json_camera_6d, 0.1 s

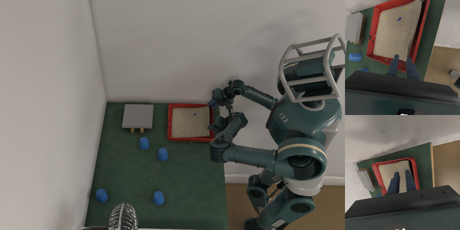R 205 -54 2100, -57 39 72, 82 39 43, 16. L 201 68 1991, -53 21 82, 82 39 43, 21. Base. Camera 2421, 1 -66 -75
{"right": {"position": [0.205, -0.054, 2.100], "rotation": [0.111, -0.834, 0.541, 0.818, 0.386, 0.427], "gripper": 0.016}, "left": {"position": [0.201, 0.068, 1.991], "rotation": [0.227, -0.899, 0.376, 0.817, 0.385, 0.429], "gripper": 0.021}, "base": [0.000, 0.000, 0.000]}

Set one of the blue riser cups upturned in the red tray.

{"right": {"position": [0.219, -0.051, 2.092], "rotation": [0.040, -0.860, 0.509, 0.825, 0.316, 0.469], "gripper": 0.016}, "left": {"position": [0.202, 0.066, 1.970], "rotation": [0.169, -0.920, 0.354, 0.833, 0.326, 0.448], "gripper": 0.021}, "base": [0.000, 0.000, 0.000]}
